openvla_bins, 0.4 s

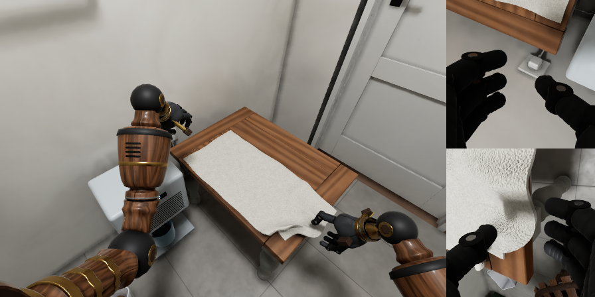R 317 263 715, -34 34 88, 59 81 -9, 44, tips 0 -32 145, 23 30 147, 0 30 147, -23 30 147. L -156 -76 762, 10 17 98, -65 76 -6, 26, tips 0 23 145, 23 -21 146, 0 -21 146, -23 -21 146. Head 3 46. Camera 1194, 0 -70 -72

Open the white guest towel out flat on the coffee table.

77 112 105 107 103 131 91 128 128 128 128 128 128 128 128 128 128 128 128 128 128 128 128 128 128 54 128 128 128 128 128 128 128 128 128 128 128 128 128 128
